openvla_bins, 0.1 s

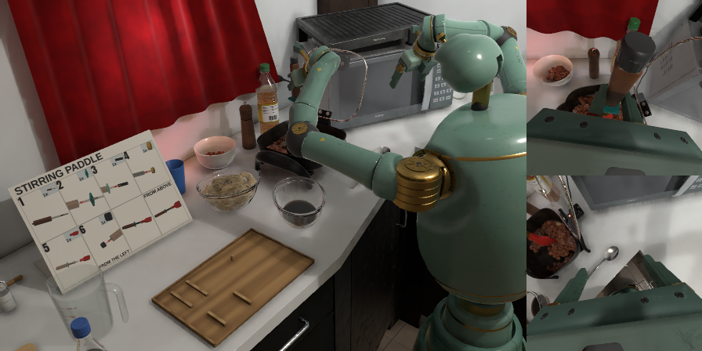R 453 -298 1620, -14 53 84, 91 -26 32, 98. L 105 -292 1676, -34 15 93, 88 -31 37, 26. Base. Camera 1801, -8 -86 -51

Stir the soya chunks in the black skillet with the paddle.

128 128 128 128 128 128 228 136 125 131 128 128 128 0 128 128 128
